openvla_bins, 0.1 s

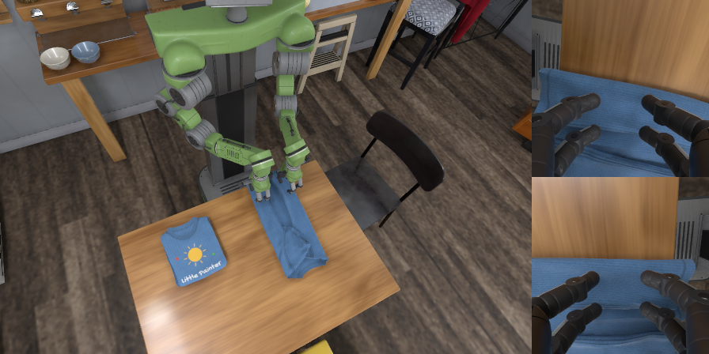R -31 67 1291, -6 50 86, -39 -81 44, 40, tips 19 -28 146, 18 28 147, -18 28 147, -18 -28 147. L 97 29 1322, -6 50 86, 58 72 -38, 40, tips 18 28 147, 18 -28 146, -18 -28 146, -18 28 146. Base. Camera 1205, 6 -50 -86

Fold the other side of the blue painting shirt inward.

128 129 131 128 128 128 81 128 128 128 128 128 128 128 128 128 128 128 128 127 129 130 128 131 133 81 128 128 128 128 128 128 128 128 128 128 128 128 128 128 128
